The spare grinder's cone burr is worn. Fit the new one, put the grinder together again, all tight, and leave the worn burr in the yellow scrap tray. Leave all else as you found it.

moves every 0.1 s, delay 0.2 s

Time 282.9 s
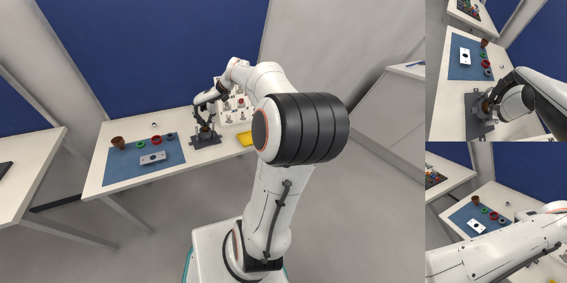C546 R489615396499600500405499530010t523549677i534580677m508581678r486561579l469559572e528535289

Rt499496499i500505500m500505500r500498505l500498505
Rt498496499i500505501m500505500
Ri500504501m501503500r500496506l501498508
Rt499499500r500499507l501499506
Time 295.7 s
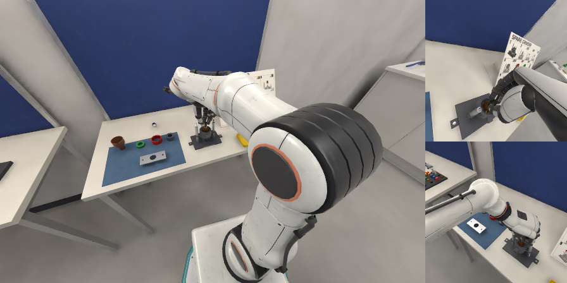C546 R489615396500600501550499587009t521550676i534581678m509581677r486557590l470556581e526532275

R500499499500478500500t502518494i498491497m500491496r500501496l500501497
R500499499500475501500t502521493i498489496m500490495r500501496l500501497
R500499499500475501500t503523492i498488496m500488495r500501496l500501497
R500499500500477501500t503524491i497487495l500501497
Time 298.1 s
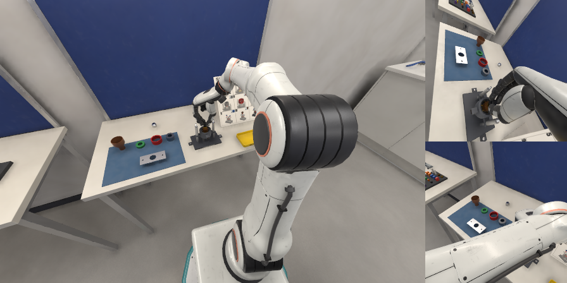C546 R489615396500600501407499537009t522549676i533580677m509579677r486560580l469559572e528534287

hold
Rt502520494i498492497m500493497
Rt501507498i499497499m500498499
Rt500499500i500501500m500501500
Rt500499500m500501500
Rt500499500i500502500m500502500
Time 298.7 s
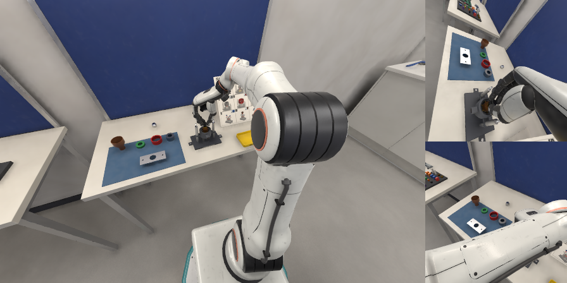C546 R489615396499600500405499530010t522548676i533580677m508579677r486561579l469559572e528535289

Rt500499500i500503500m500503500
Rt500497499i500506500m500507500r500499502l500499502
Rt500496499i500506500m500507500
Rt500497500r500497508l501497507
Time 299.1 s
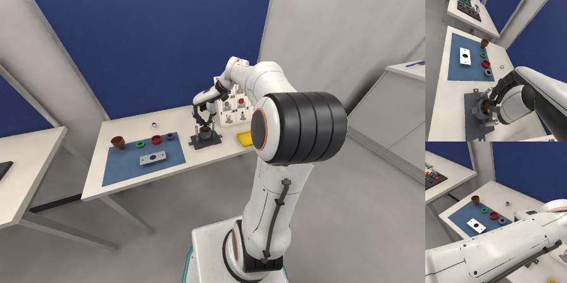C546 R488615396499600500405499530015t521545676i533582677m508582677r486561579l469559572e528535290

Rt500500501i500503501r500498506l501498505
Rt500502501m501501501
Rr500500503l500500502
Rl500500502
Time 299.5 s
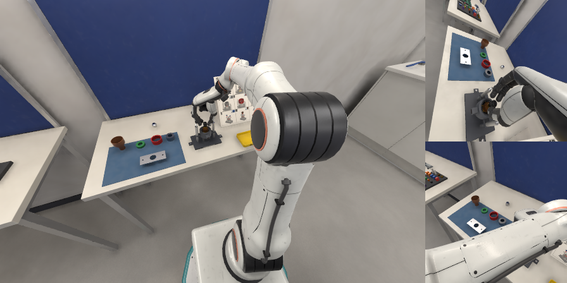C546 R488615396499600499405500530025t521542676i533588677m508588677r486558585l469556577e528535290

Rr500500503l500500502
Rr500500503l501500502
Rr500500503l501500502
Rr500500503l500500503
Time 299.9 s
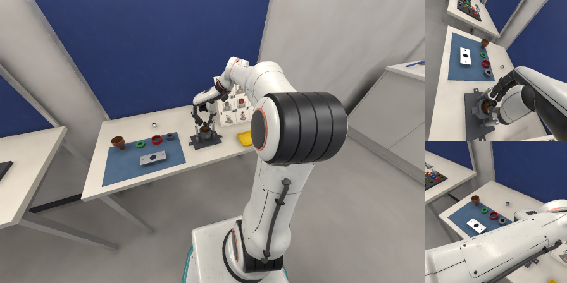C546 R489615396500600499405500530024t521544677i533589678m509589678r486558590l469556581e528535290

R501498499501501500500r500499502l500500502
R501498499501506500500l500499502
R501498499500512500500
R500499499500519500500
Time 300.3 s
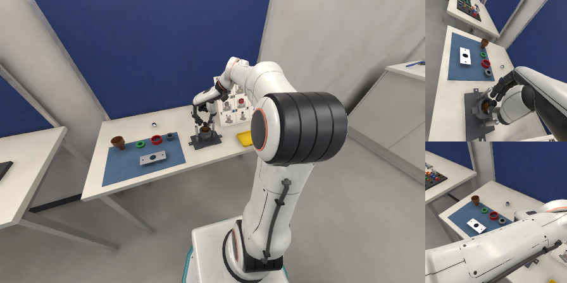C546 R489615396500600500405500531024t521544677i533589678m509589678r486557593l469556584e528535289

R500499499501523500500
R500498499501525500500
R500498499501524500500
R500499499501522500500
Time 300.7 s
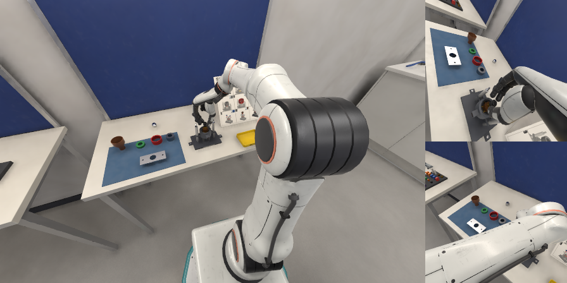C546 R488615396500600499413500550024t521544677i533589678m509589678r486557594l470555585e528533282

R501500499501521500500
R501500499501520499500
R501499499501518499500
R500498499501517499500
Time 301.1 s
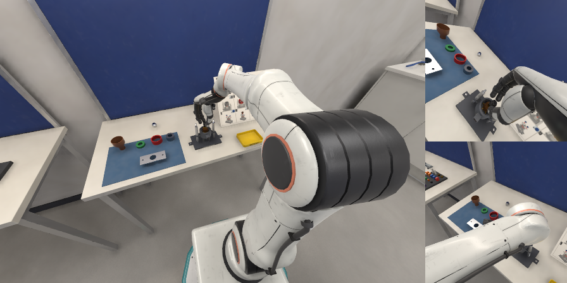C546 R488615396499600499439500579024t521544677i533589678m509589678r486557594l470555585e529532273

R500498499501516500500
R500499499501516500500
R500499499500516499500
R500500499500516499500
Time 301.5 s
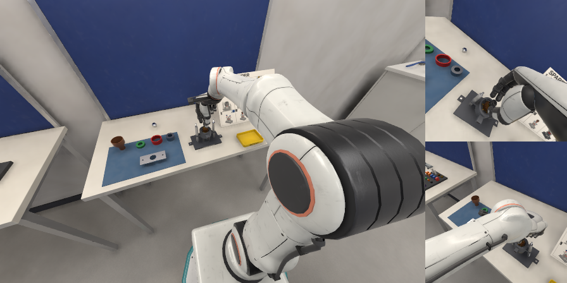C546 R488615396499600500462499593024t521544677i533589678m509589678r486557594l470555585e529532269

R501500500500517499500
R501500500500517499500
R500500500500519499500
R500500499500521499500
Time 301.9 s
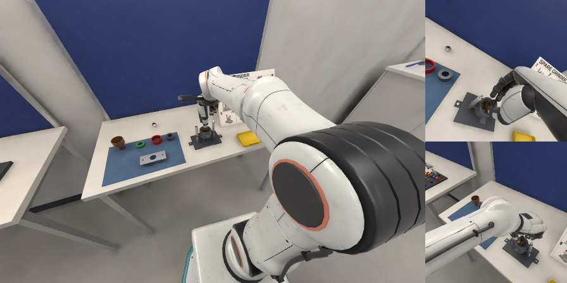C546 R488615396499600500486500599024t521544677i533589678m509589678r486557594l470555585e530532267

R500500499500522499500
R500499500500524499500
R500499500500525499500
R501500500500521499500
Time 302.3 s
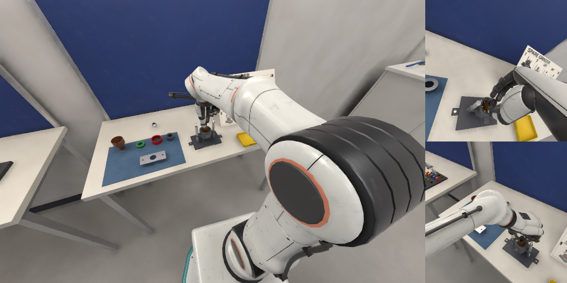C546 R488615396499600501518499598024t521544677i533589678m509589678r486557594l470555585e529532269

R501500500500516499500
R501500500499509499500
hold
hold
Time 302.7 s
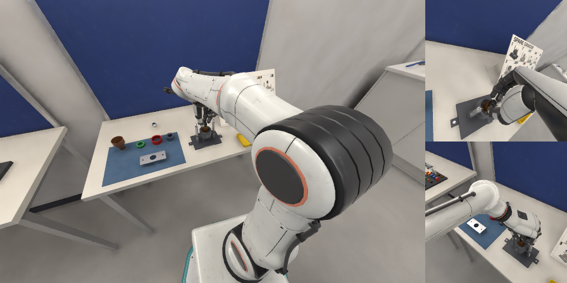C546 R488615397500600502547498588024t521544677i533589678m509589678r486557594l470555585e526532274

Rt500503500i500496500m500496500
Rt500505500i500494500m500494500
Rt500505500i500494500m500494500
Rt500505500i500494500m500494500
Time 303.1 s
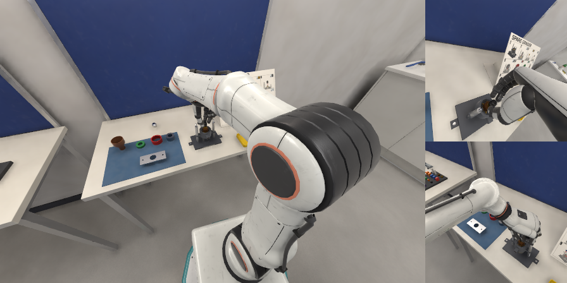C546 R488615397501600501550499587022t521544677i533588678m509588678r486557594l470555585e525532276

Rt500500499i500494500m500499500
Rt500499499i500493499
Rt500507498i500497499m499495498l501500499
Rt501518495i499494497m499490496r500501497l501501497
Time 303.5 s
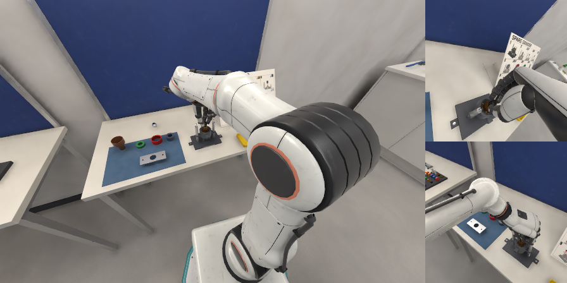C546 R488615397501600501549499587013t521548677i534581679m509583679r486557594l470555585e525532276

Rt502524493i498492496m499488495r500500496l501501496
Rt502521494m499490496r500500496l501501496
R501499499500499500500r500500496l501501496
R501499499500494500500m500490495r500500496l500501497
